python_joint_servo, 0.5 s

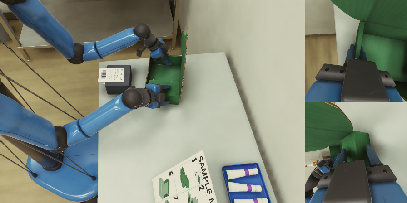R joints -18 8 106 14 -65 43, 597 2 945, 65 44 -63, -16 -73 -67, 60. L joints 3 14 98 8 -79 -15, 637 217 906, 56 -11 -82, -22 -98 -2, 13. Torso joints 679. Base. Camera 482 -560 1827, 5 51 -86, 100 -9 0
right.servo_j([-0.311, 0.140, 1.851, 0.243, -1.129, 0.744])
right.gripper.move(0.060)
left.servo_j([0.059, 0.251, 1.716, 0.142, -1.375, -0.268])
left.gripper.move(0.013)
torso.move(0.679)
base.move(0.000, 0.000, 0.000)

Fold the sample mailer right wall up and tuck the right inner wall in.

right.servo_j([-0.390, 0.218, 1.790, 0.019, -1.261, 0.758])
right.gripper.move(0.047)
left.servo_j([0.050, 0.248, 1.710, 0.127, -1.358, -0.268])
left.gripper.move(0.000)
